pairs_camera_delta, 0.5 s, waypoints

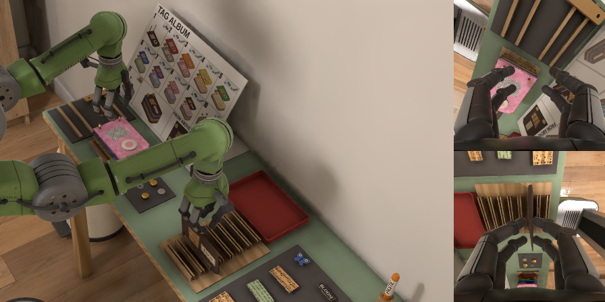R -53 156 1430, -8 71 70, -81 36 -47, 7, tips 19 -12 147, 18 12 147, -18 12 146, -18 -12 146. L -307 -119 1738, -7 72 69, 41 -61 68, 56, tips 19 40 146, 18 -32 147, -18 -31 147, -18 31 147. Base. Camera 1239, 8 -71 -70

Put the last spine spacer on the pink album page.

R: position x=+0 y=+0 z=+0 rotation rx=+0.0 ry=+0.1 rz=-0.1 grip=+1 thumb thumb_x=+0 thumb_y=+1 thumb_z=-1 index index_x=+0 index_y=-1 index_z=-1 middle middle_x=+0 middle_y=+0 middle_z=+0 ring ring_x=+0 ring_y=+1 ring_z=+0 | L: position x=-20 y=-36 z=+35 rotation rx=+1.7 ry=-14.8 rz=-13.7 grip=-29 thumb thumb_x=+0 thumb_y=-13 thumb_z=+0 index index_x=+0 index_y=+15 index_z=-1 middle middle_x=+0 middle_y=+14 middle_z=-1 ring ring_x=+0 ring_y=-14 ring_z=-1 | base forward=-1 left=+0 turn_left=+0.0
